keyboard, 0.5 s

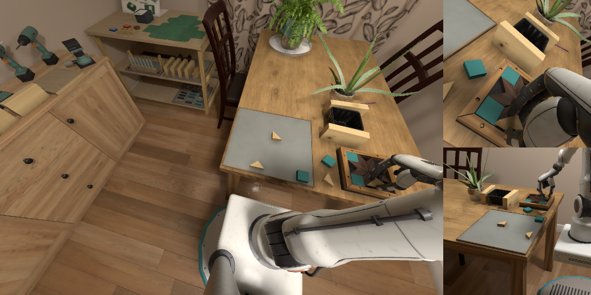R 628 590 201, -4 99 -12, 24 13 96, 18, tips 22 47 176, 35 85 178, 9 87 177, -14 61 80, -31 60 72. Base. Camera 669, 0 85 52, 100 0 0

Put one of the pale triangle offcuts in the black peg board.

> d3 f3 s4 x14 thumb 0 -6 3 index 0 2 1 middle 0 2 1
